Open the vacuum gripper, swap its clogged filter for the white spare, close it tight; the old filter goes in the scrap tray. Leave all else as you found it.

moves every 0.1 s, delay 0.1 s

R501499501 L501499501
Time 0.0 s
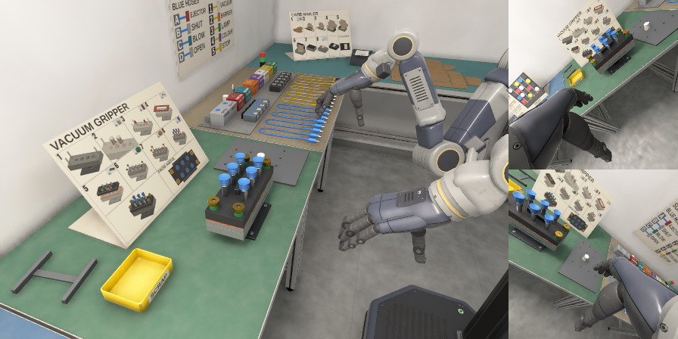C535 R559599452500600500408500539096t515488623i521606624m504606625r487607622l472604602e619612425 L555604342500600500592500461096t515512623i521394624m504394625r487393622l472396602e624593283

B502503500
B508509500
R500500499 B516518500
B524528500
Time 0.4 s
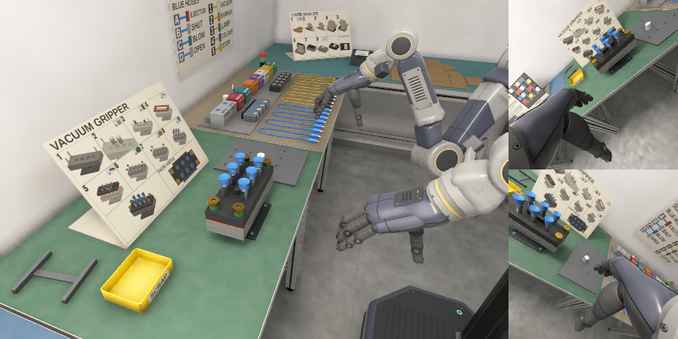C535 R557598451500600500408500539096t515488623i521606624m504606625r487607622l472604602e617612424 L552603341500600500592500461096t515512623i521394624m504394625r487393622l472396602e622593282

L497502498 B531535500
B536541500
B539545500
B541547500
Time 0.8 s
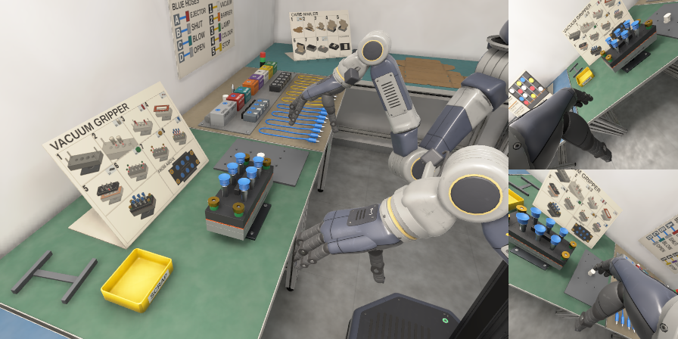C535 R536599441500600500408500539096t515488623i521606624m504606625r487607622l472604602e600612415 L532603331500600500592500461096t515512623i521394624m504394625r487393622l472396602e604593274

B541546500
B539545500
B536541500
B532536500
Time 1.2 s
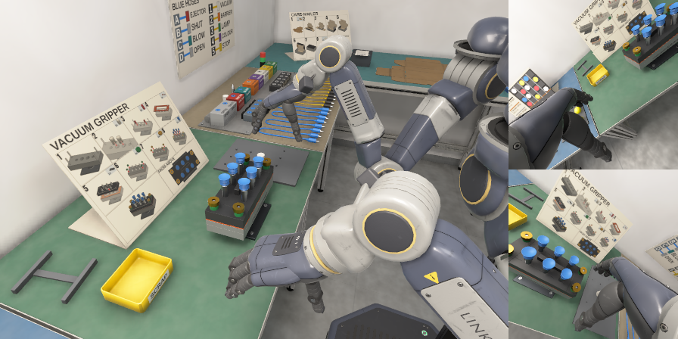C535 R512599429501600500408500539096t515488623i521606624m504606625r487607622l472604602e575612403 L507604319500600500592500461096t515512623i521394624m504394625r487393622l472396602e579593262

B526529500
B518521500
R504499502 B510512500
hold
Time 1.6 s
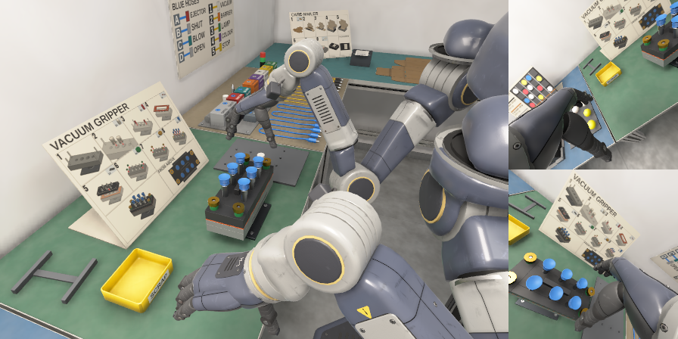C535 R497599423501600501408501539096t515488623i521606624m504606625r487607622l472604602e559612396 L493604312501600500592499461096t515512623i521394624m504394625r487393622l472396602e563593254

hold
hold
hold
hold
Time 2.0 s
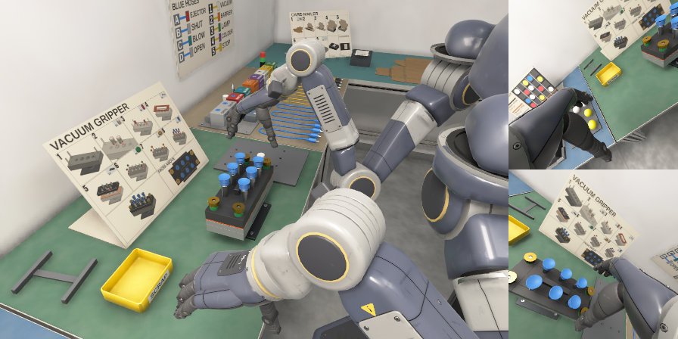C535 R499599423500600500408500539096t515488623i521606624m504606625r487607622l472604602e558612395 L494603313500600500592500461096t515512623i521394624m504394625r487393622l472396602e562593254

hold
hold
hold
hold
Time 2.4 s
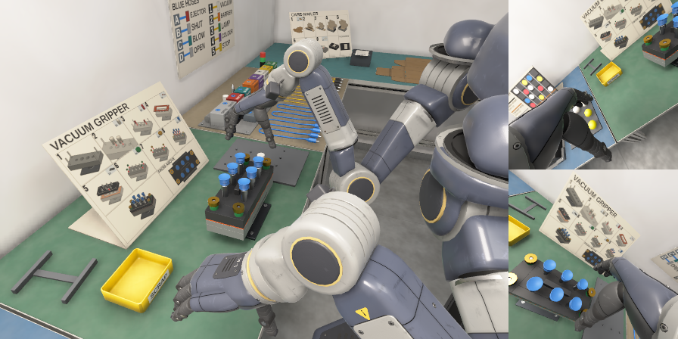C535 R498599422501600500408500539096t515488623i521606624m504606625r487607622l472604602e558612395 L493604312500600500592500461096t515512623i521394624m504394625r487393622l472396602e562593254

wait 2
Ri501500500r500495501
Rm501500500r500472499l501485506
Ri502500500m502500500r501440477l505454502
Rr502443452l507438477
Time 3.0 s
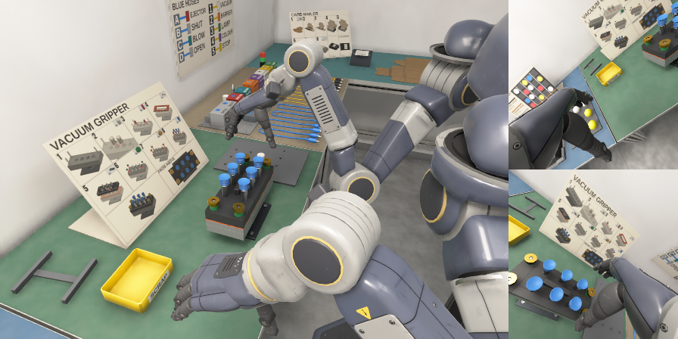C535 R498599423501600500408500539096t515488623i522605624m504606625r487596623l472600604e558612395 L493604312500600500592500461096t515512623i521394624m504394625r487393622l472396602e562593254

Rr506470449l506455454
Rr502493473l504484459
hold
Rr500500496l501500495
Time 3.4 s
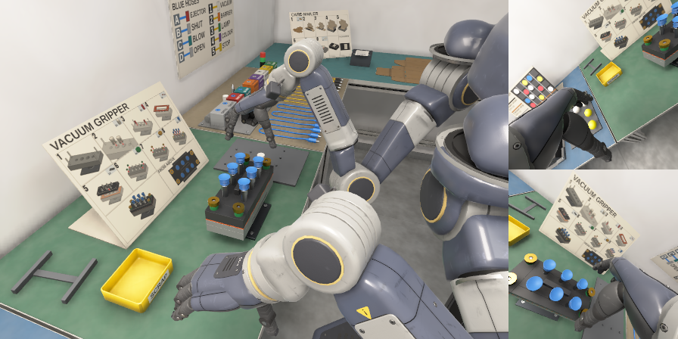C535 R498599423500600500408500539096t515488623i523606624m506606625r490540570l478538566e558612395 L493603312500600500592500461096t515512623i521394624m504394625r487393622l472396602e562593254

R503500502t500506501i500490501m500493500l501501498
R506502504t500512501i500485501m500488500
R509504507t500512501i501487500m500488500
R511505508t500513500i501489500m500488500
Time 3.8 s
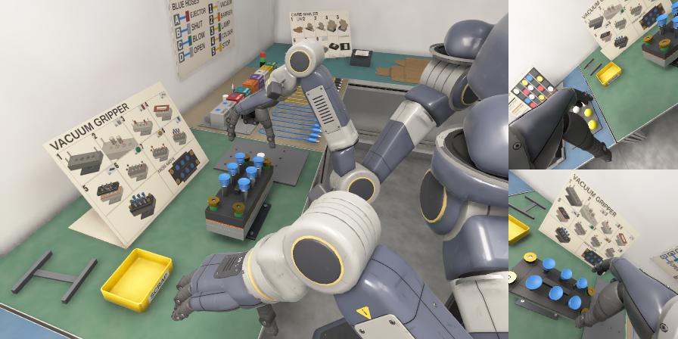C535 R499599423500600500408500539088t515494624i523595626m506599625r491540566l479539560e558612395 L493604312500600500592500461096t515512623i521394624m504394625r487393622l472396602e562593254

R511505507t500512500i500488500m500488500
R510504507t500513500i500488500m500488500
R510504508t500512500i500488500m501488500
R510504508t500511500i500495500m501489500
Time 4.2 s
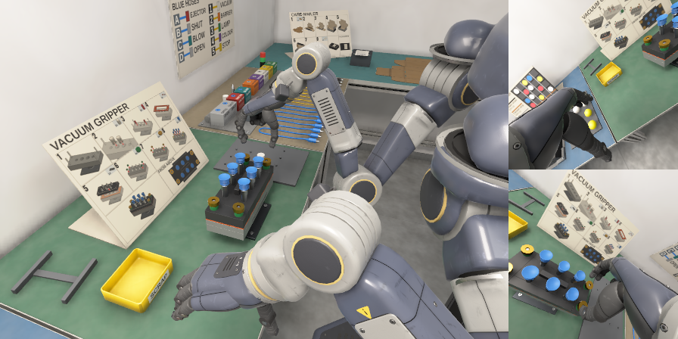C535 R503601426500600500408500539057t515510624i524580625m506584625r491540566l479539560e560615397 L493603312500600500592500461096t515512623i521394624m504394625r487393622l472396602e562593254

R511504507t500503500i500496500m500495500
R511505507t500502500m500496500
R509504506m500499500
Rt501511498i499495499m500494498r499500498l500500498
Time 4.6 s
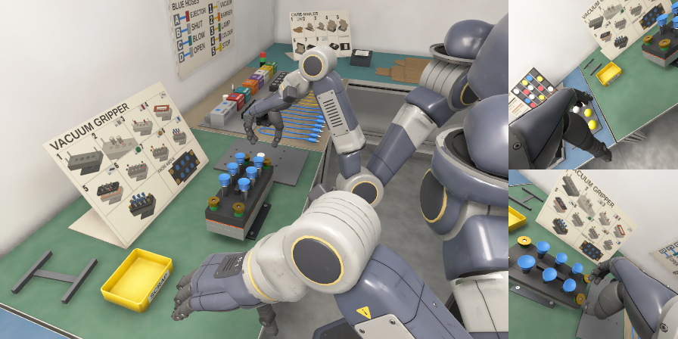C535 R507604430500600500408500539040t515518624i524573625m506574625r491540566l479539560e563617398 L493603312500600500592500461096t515512623i521394624m504394625r487393622l472396602e562593254

R502500501t500502500i500499500m500499500r499500500l500499500
R501499501i500501500
Rt499497501l500500501
hold
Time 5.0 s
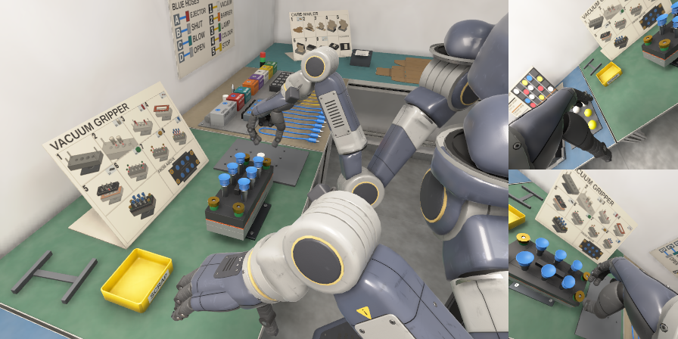C535 R508604430500600500408500539034t515523624i524571625m506571625r490540566l479539560e563618399 L493604312500600500592500461096t515512623i521394624m504394625r487393622l472396602e562593254

hold
R502499501
hold
R502500501
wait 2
R501501500500508501500
R501503500500515501500
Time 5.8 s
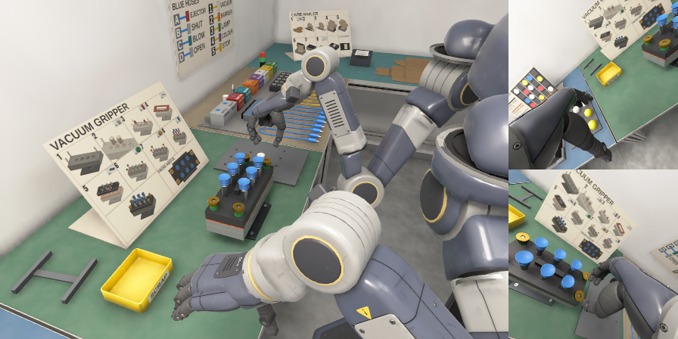C535 R508604431500600500408500539036t515522625i524572625m507572625r490540566l479539560e563618399 L493603312500600500592500461096t515512623i521394624m504394625r487393622l472396602e562593254

R502504500500518500500
R502505500500518500500
R501505500500518500500e505499488
R501504500500518500500e504496482
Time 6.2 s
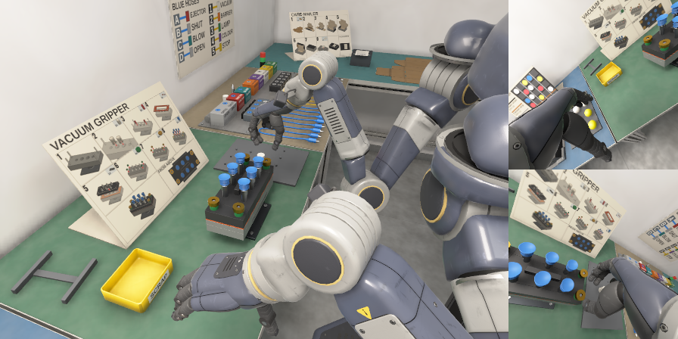C535 R508606430500600500421500561036t515522625i524572625m507572625r490540566l479539560e566619397 L493603312500600500592500461096t515512623i521394624m504394625r487393622l472396602e562593254

R501504500500518500500e503495482
R501504501500518500500e503494483
R501504501500518500500e502493483
R501505501501518500500e501492483
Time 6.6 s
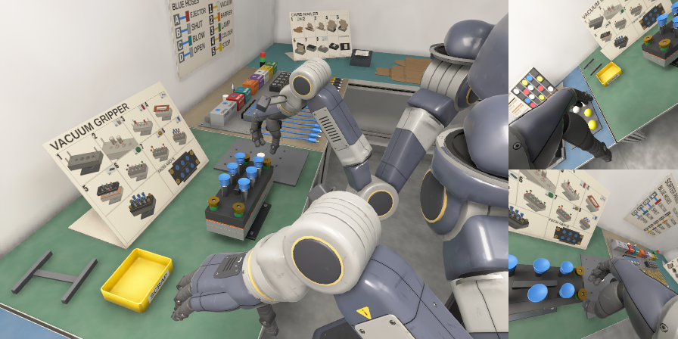C535 R508608430500600500441500581036t515522625i524572625m507572625r490540566l479539560e567617389 L493603312500600500592500461096t515512623i521394624m504394625r487393622l472396602e562593254

R501504500501518500500e501491483
R502504500500518500500e500490484
R502504501500517500500e499489485
R501504501500516500500e498489486
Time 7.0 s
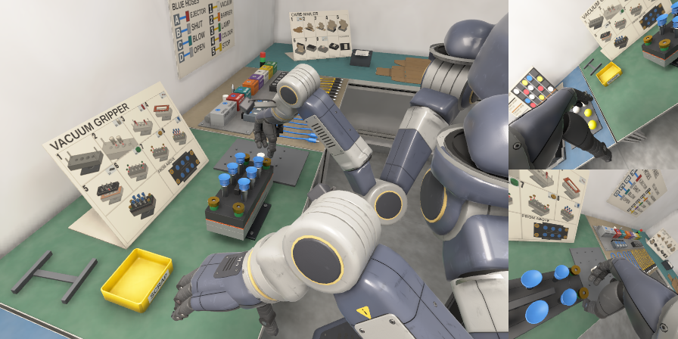C535 R508610430500600500466500594036t515522625i524572625m507572625r490540566l479539560e568613382 L493603312500600500592500461096t515512623i521394624m504394625r487393622l472396602e562593254

R501503500500510500500
hold
hold
hold
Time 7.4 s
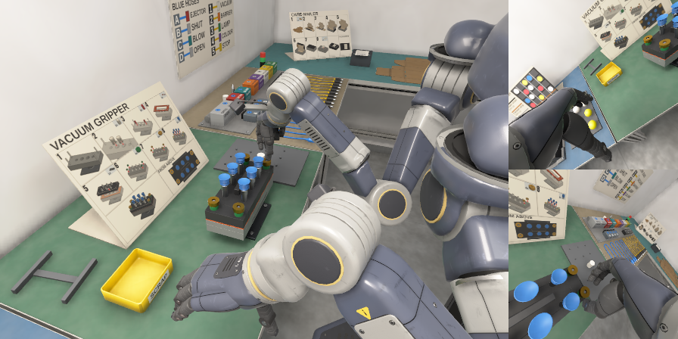C535 R508612431500600501481499598036t515522625i524572625m507572625r490540566l479539560e567610378 L493604312500600500592500461096t515512623i521394624m504394625r487393622l472396602e562593254

R502503502e502499497
R503507504
R503509504e505501496
R503510505
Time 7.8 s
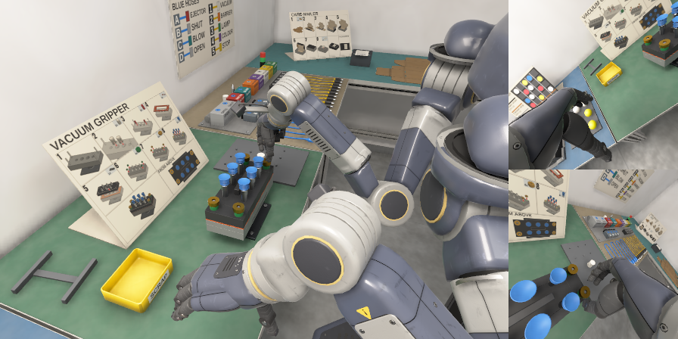C535 R508614432500600501481499598036t515522625i524572625m507572625r490540566l479539560e568611378 L493604312500600500592500461096t515512623i521394624m504394625r487393622l472396602e562593254

R503510503e505502498
R502510501
R501510500
R501510500
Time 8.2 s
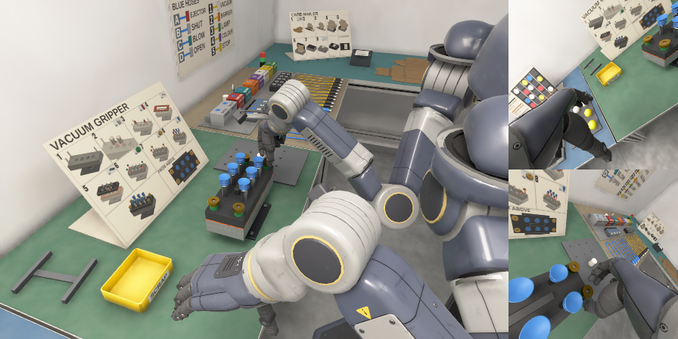C535 R509618432500600500481500598036t515522625i524572625m507572625r490540566l479539560e571612377 L493603312500600500592500461096t515512623i521394624m504394625r487393622l472396602e562593253

R502506500
hold
hold
hold
R500500501t500506500i500496500m500495500
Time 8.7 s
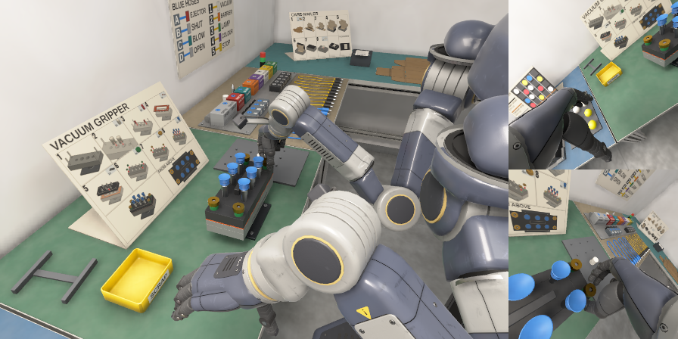C535 R509621432500600501481499598036t515522625i524572625m507572625r490540566l479539560e573614377 L493603312500600500592500461096t515512623i521394624m504394625r487393622l472396602e562593253

hold
Rt500506500i500496500m500495500
Rt500501500i500496500m500495500
Ri500496500m500495500
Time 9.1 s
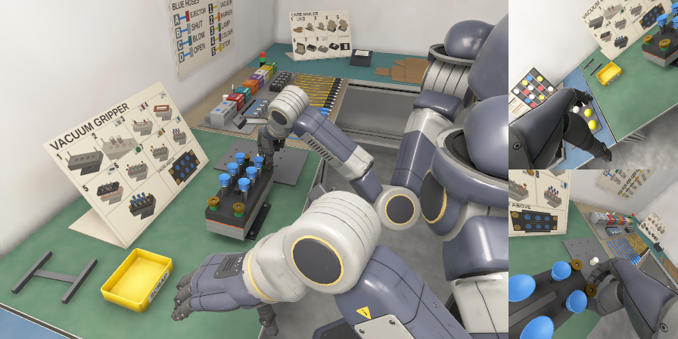C535 R509621432500600500481500598025t515526625i524567625m507565625r490540566l479539560e572613377 L493604312500600500592500461096t515512623i521394624m504394625r487393622l472396602e562593253

Ri500496500m500495500
Ri500496500m500495500
Ri500495500m500499499
Ri500495500m500500499
R501500500t501513497i499496499m499494498r500500499l500500499
Rt503530489i498489495m499486494r500500497l500500497
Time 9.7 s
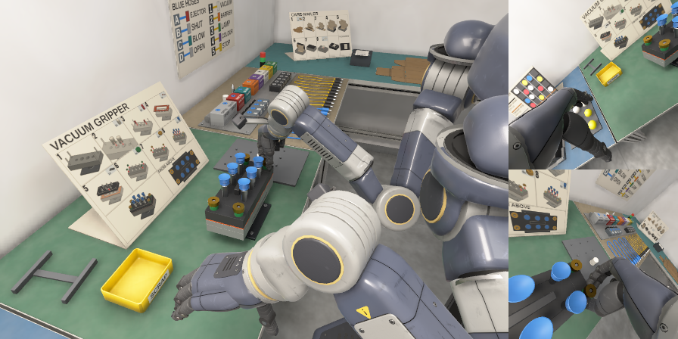C535 R509621432500600501481499598022t515525625i524562626m507562625r490540566l479539560e572613377 L493603312500600500592500461096t515512623i521394624m504394625r487393622l472396602e562593253

Rt504538484i497484493m499482492l501500497
R501499501500499500500t504536485r500500497
R501499501500489500500i497483493m499483492r500500497l501501497
R500499501500479500500t504536484
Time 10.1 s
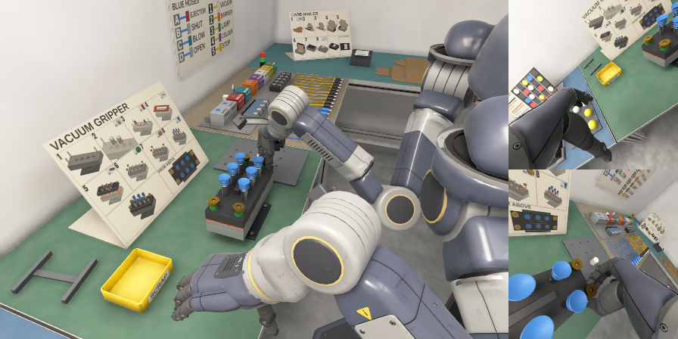C535 R509621432500600500480500598017t515528624i524561625m506559625r490540563l479539557e573613377 L493603312500600500592500461096t515512623i521394624m504394625r487393622l472396602e562593253

R501499501500475500500t504539482i497481492m499482491r500500497l500500498
R501499501500475500500t504540481r500501497l500500498
R501499501500475501500t505542479i496480491m499480489l500501498
R501499501499475501500i495480491r500501498l500501498
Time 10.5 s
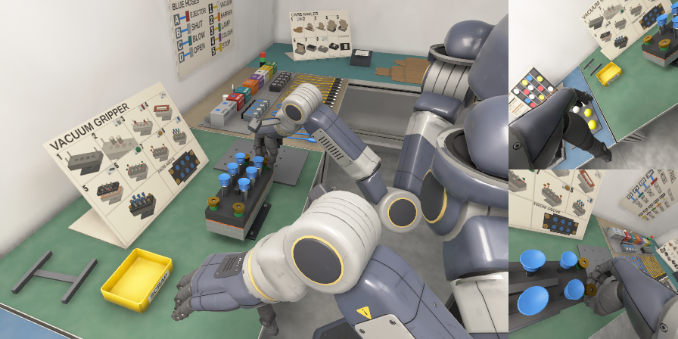C535 R509621432501600501447500585016t515529624i525561625m506559625r490540559l478540554e576618380 L493603312500600500592500461096t515512623i521394624m504394625r487393622l472396602e562593253

R501499501499475500500t506543478i495479491r500501498l500501498e501503506
R501499500500476500500t506544477m497479489
R501499499500485500500t506545476i494479490m496479488r500501499l500501499
Rm497479488r500502499
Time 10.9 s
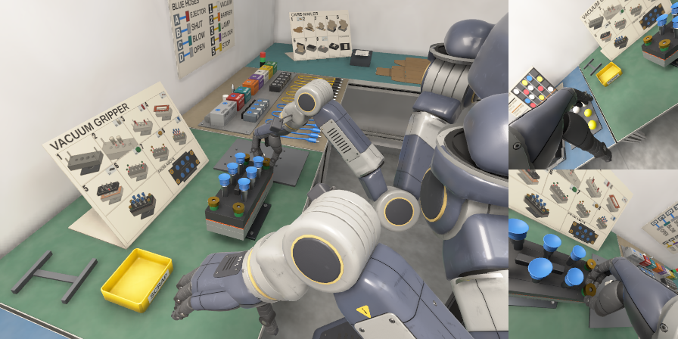C535 R509621432500600500420500559015t515529624i528560625m507559625r490541557l478541551e577620384 L493603312500600500592500461096t515512623i521394624m504394625r487393622l472396602e562593254

Rt508545476i491479490m499479488
Rt509545475i491479490
hold
Ri503474489
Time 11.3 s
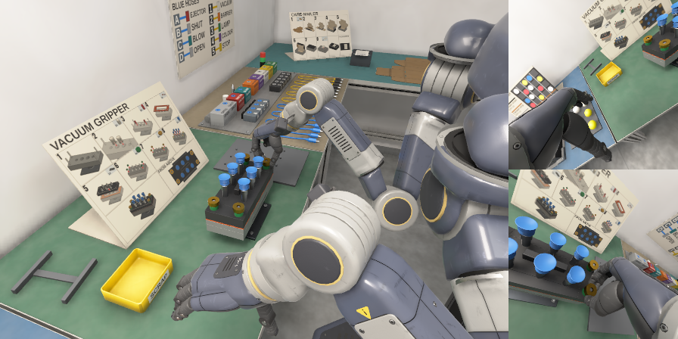C535 R508621432500600500417500556016t515529624i517563625m504557624r490543556l478542551e577620384 L493604312500600500592500461096t515512623i521394624m504394625r487393622l472396602e562593254

R501499500500494500500
R501499500500484500500
R500499499500477500500t504545475i499473488m500483490
R500499499500474501500
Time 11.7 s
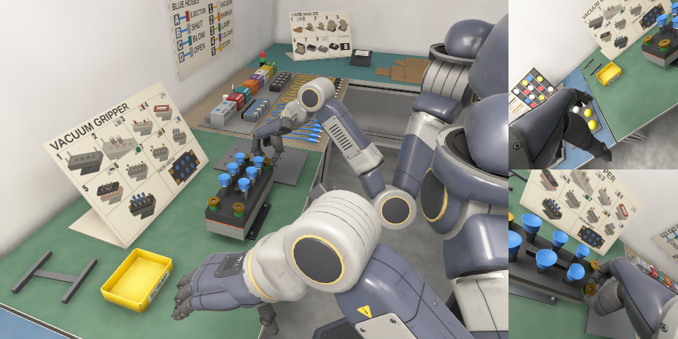C535 R509621432500600501411500546015t517530624i521563625m504556624r490543556l478542551e576620386 L493603312500600500592500461096t515512623i521394624m504394625r487393622l472396602e562593254

R501499498499474500500e488498508
R501500498499474500500
R502500498500474500500
R503499498500474500500
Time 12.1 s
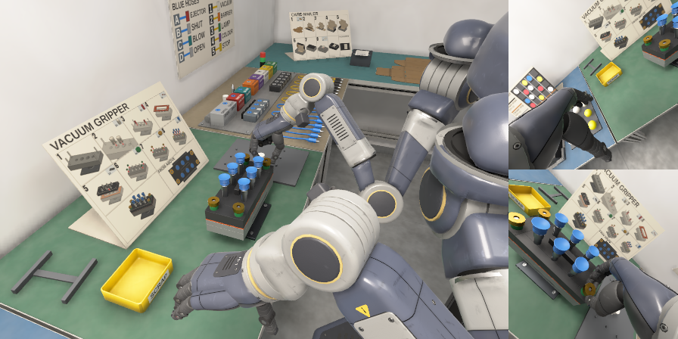C535 R508621433500600500400500509015t512530623i524561625m509558625r490543556l478542551e572620390 L493604313500600500592500461096t515512623i521394624m504394625r487393622l472396602e562593254

R503499498499479499500t510544476i495476488m495479488
R503499499499490499500
hold
Rt514544476i494478489m496478488
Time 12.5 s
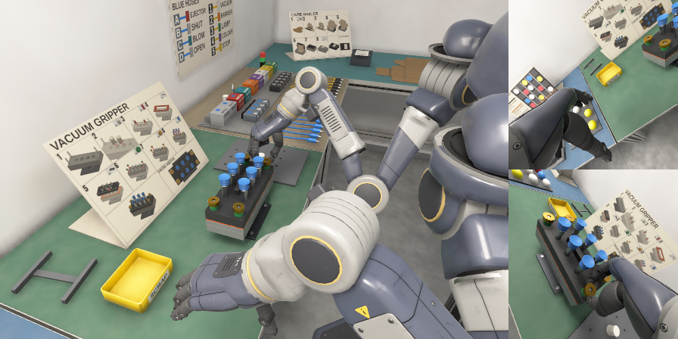C535 R508621432499600500402500481014t509531623i526560625m508559625r490543556l478542551e567619394 L493604312500600500592500461096t515512623i521394624m504394625r487393622l472396602e562593254

hold
Rt508524492i499487496m498488495
Rt497501499i507497499m501500500
Rt495500499i505498499m502503500
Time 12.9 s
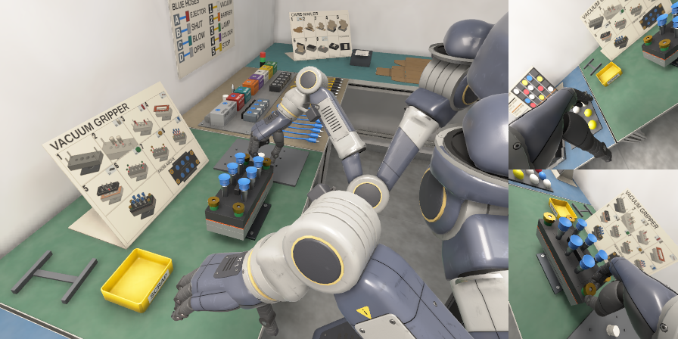C535 R508621432499600500402499481016t514530624i520563625m506558625r490543556l478542551e567619394 L493603312500600500592500461096t515512623i521394624m504394625r487393622l472396602e562593254

Rt496498499i501500499m501503500
R503500499500500500500t499497500i501502500m501503500
Rt501493500i501507500m501508500r500499502l500499501
Rt503493501i500511500m500512499r500497503l501498505
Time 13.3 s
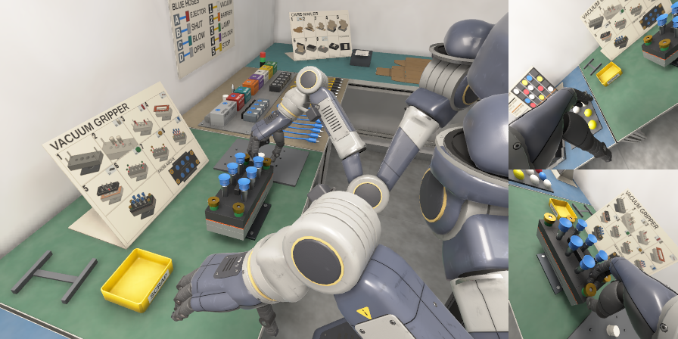C535 R508621432499600500402499481021t509528623i526564625m508563625r490543556l478542551e567619394 L493604312500600500592500461096t515512623i521394624m504394625r487393622l472396602e562593254

Rt504495501i498506501m498510500r500498506l500499503
Rt504499501m498503500r500499504l501498503
Rl501498503
Rr500500502
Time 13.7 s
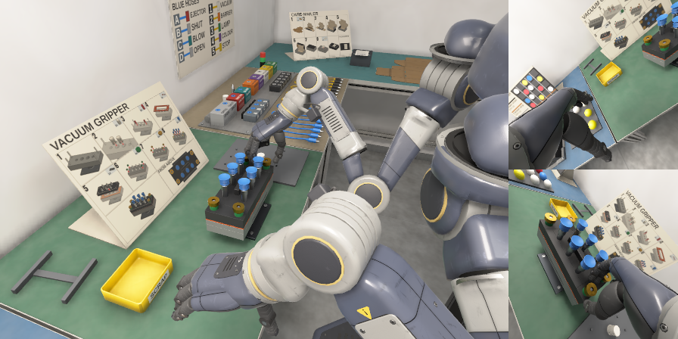C535 R509621432500600500402500481038t513521624i525573626m507574625r490540561l478540555e567619394 L493604312500600500592500461096t515512623i521394624m504394625r487393622l472396602e562593254

Rt501500500r500500502
Rr500500502l500500502
Rr500500502
Rr500500502
R501500501500512500500l500501501e505500491
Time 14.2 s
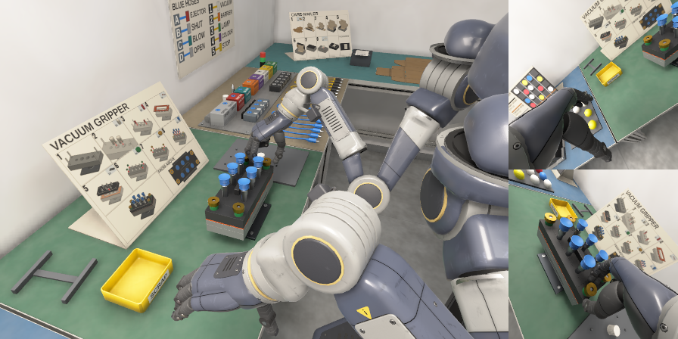C535 R509621432500600500402500481036t515521624i524572626m507573625r490540565l479538559e567619394 L493603312500600500592500461096t515512623i521394624m504394625r487393622l472396602e562593254

R501500501500533500500
R502499500500546500500
R502499500500550500500
R501499500500551500500
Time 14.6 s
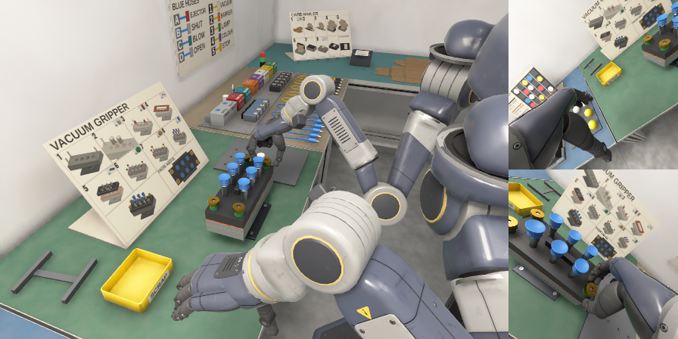C535 R509621432500600500405500532036t515521624i524572626m507572625r490540566l479539560e573620388 L493603312500600500592500461096t515512623i521394624m504394625r487393622l472396602e562593254

R501500501501551500500e505490479
R500499501501551500500
R501499500501551500500
R501499500501540500500
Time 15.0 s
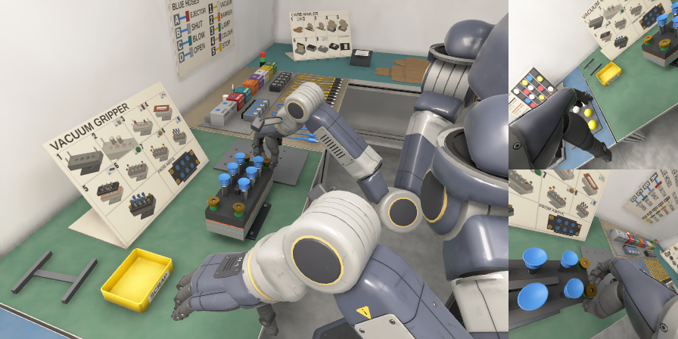C535 R508621432500600500456500590036t515521624i524572626m507572625r490540566l479539560e576617379 L493604312500600500592500461096t515512623i521394624m504394625r487393622l472396602e562593254

R501499501500519500500
hold
hold
hold
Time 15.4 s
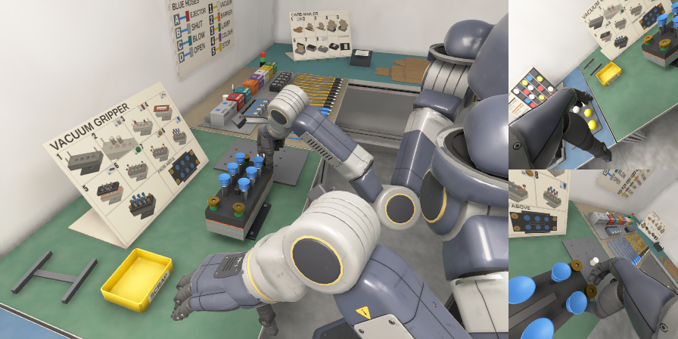C535 R508621432500600500481500598036t515521624i524572626m507572625r490540566l479539560e572613377 L493603312500600500592500461096t515512623i521394624m504394625r487393622l472396602e562593254

Rt500505500i499493499m500496500
hold
Rt500505500i500494500m500496500
Rt500501500i500496500m500496500
Rt500499500i500496500m500496500
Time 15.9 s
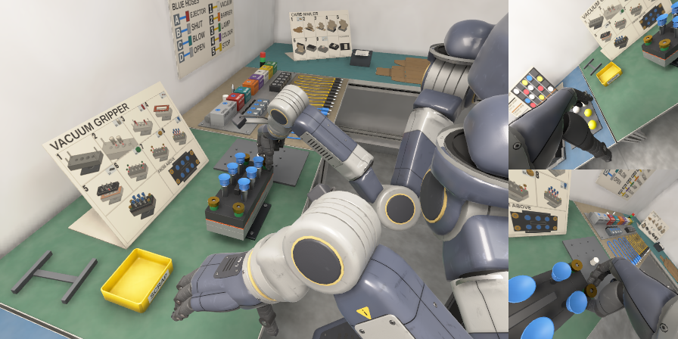C535 R508621432500600500481500598027t515525624i524565625m507568625r490540566l479539560e572613377 L493604312500600500592500461096t515512623i521394624m504394625r487393622l472396602e562593254

Ri500495500m500496500
Ri500495500m500496500
Ri500501500m500496500
R501500500500489500500i500501500m500496501
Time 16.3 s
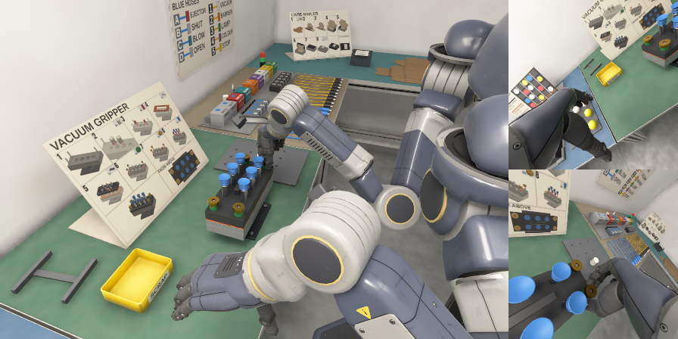C535 R508621432500600500481500598023t515524625i524561626m507563625r490540566l479539560e572613377 L493603312500600500592500461096t515512623i521394624m504394625r487393622l472396602e562593254

R501500500500468500500m500496501
R502500500500453500500t501505499i499496499m500499499
R501500500500449500500t501513497i499492498m499496497r500500498l500500498e508513513
R501500500500449500500t502519495i498489497m499493496r500500497l501500497
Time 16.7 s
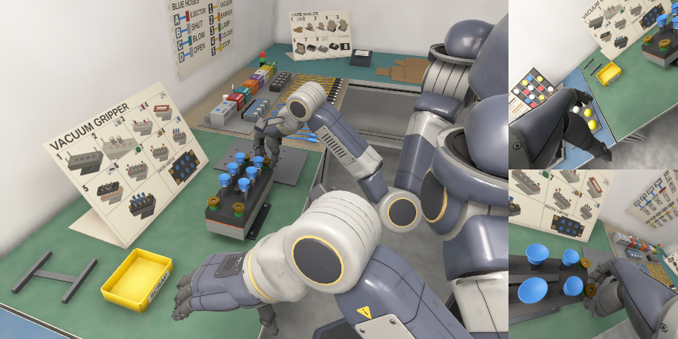C535 R509621432500600500435500576021t515526624i524563626m506560625r490540566l479539560e577618380 L493603312500600500592500461096t515512623i521394624m504394625r487393622l472396602e562593254

R501499499500449500500t501519495i498488496
R501499500500449500500t501519495i498486496m500492497r500500497l501501497
R502499500499449500500r500500497
R502499500499460501500l500500498e476492517
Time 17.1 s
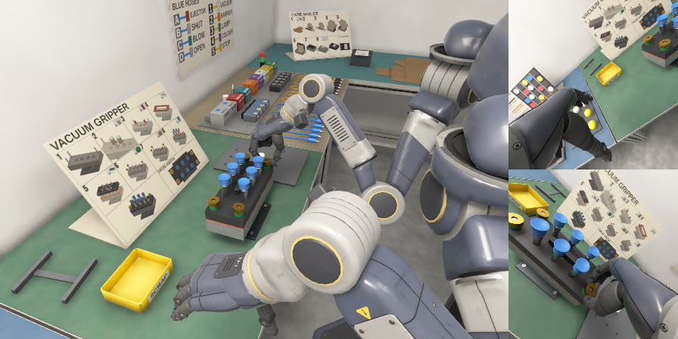C535 R508621432500600501400500498018t515529624i525563626m506560625r490540561l479540555e569619391 L493604312500600500592500461096t515512623i521394624m504394625r487393622l472396602e562593254

R502500500499481501500i497486495m500491496r500500497l500500498
hold
Rr500501497l500501498
hold
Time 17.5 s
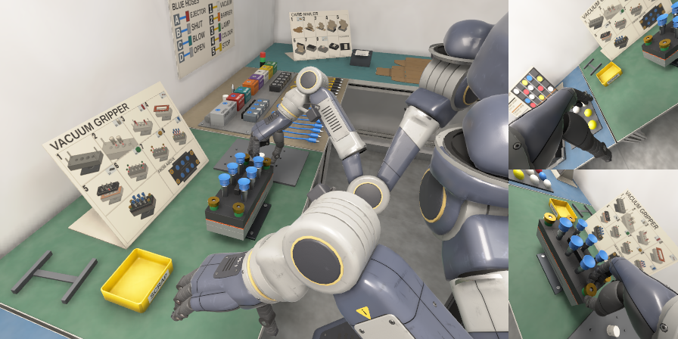C535 R508621432499600500402499481017t514529624i525562626m506560625r490540558l479540553e566618393 L493604312500600500592500461096t515512623i521394624m504394625r487393622l472396602e562593254

hold
Rt501509498i498493498m500496498
Rt499500500i500499500m500499500r500499501l500500501
R503499501500500499500t500499500i500501500m500501500
Rt500497500i500502500m500502500
R502500500t500496499i500503499m500503499
Rt500493500i499508499m500510499r500500502l500499501
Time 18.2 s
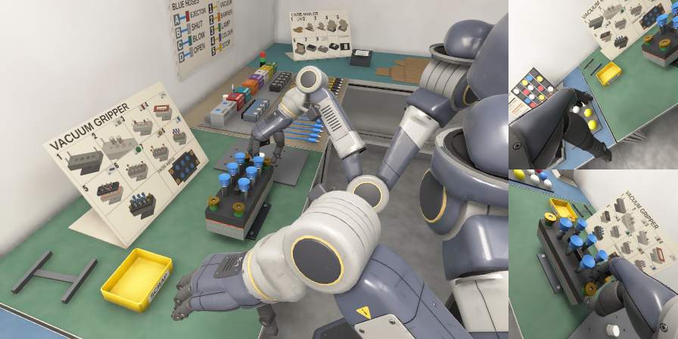C535 R509621432500600500402500481022t514527624i525566627m506562626r491540558l479541553e566618393 L493604312500600500592500461096t515512623i521394624m504394625r487393622l472396602e562593254

Rt501496500i499509498m500511499r500500503l500499504
Ri499505499m500508500r500499503
Ri499500500m500502500r500500502l500499504
Ri500498501m500499501r500500502
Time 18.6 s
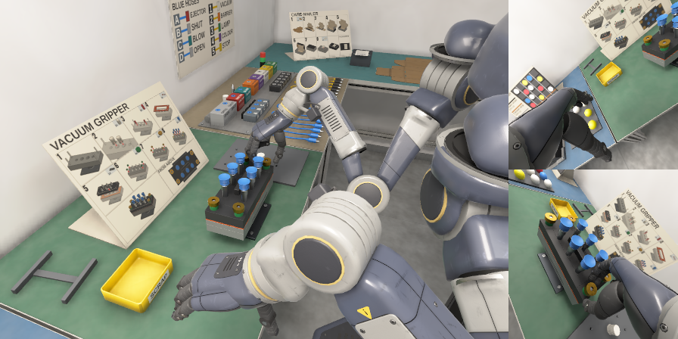C535 R509621432500600500402500481037t515522624i524574625m506573625r491540561l478540556e566618393 L493603312500600500592500461096t515512623i521394624m504394625r487393622l472396602e562593254

R501500501500512500500r500500502
R501500501500533500500r500500502l501500501
R502500500500546500500r500500502
R502499499500550501500e523501477
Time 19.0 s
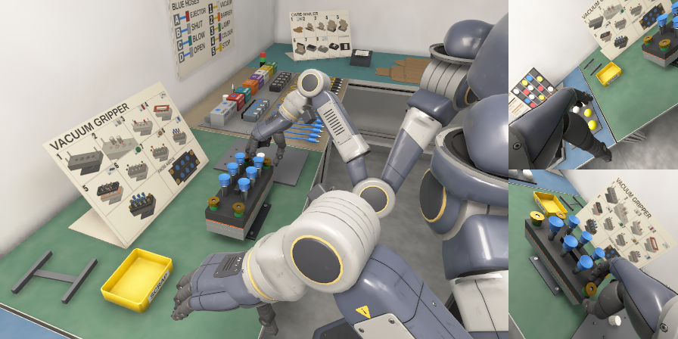C535 R509621432501600500400501505036t515521624i524572626m506572625r491539564l478539559e570619390 L493604312500600500592500461096t515512623i521394624m504394625r487393622l472396602e562593254

R501499500501551501500r499500502
R500499501501552500500r499501501
R500499501500552500500
R501499500500551500500
